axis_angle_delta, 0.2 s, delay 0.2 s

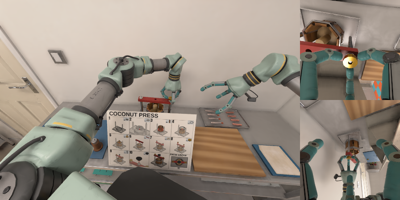R 630 -64 284, 0 56 -83, -86 42 28, 130, tips 0 -73 147, 63 36 147, -63 36 147. L 636 151 193, -1 0 -100, 84 -55 -1, 37, tips 0 27 132, 23 -13 132, -22 -13 133. Base. Head 26 40. Camera 105 37 641, 68 33 -65, 44 -90 0

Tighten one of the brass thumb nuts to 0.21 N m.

right position: 0.0 0.0 0.0; gripper: 12.9; thumb: 0.0 0.0 -0.1; index: 0.0 0.0 0.0; middle: 0.1 0.0 0.0
left position: 0.1 0.0 0.1; rotation: 0.00 0.00 1.00 60.6; gripper: 3.6; thumb: 0.0 0.0 0.0; index: 0.0 0.0 0.0; middle: 0.0 0.0 0.0
base: 0.0 0.0 0.0
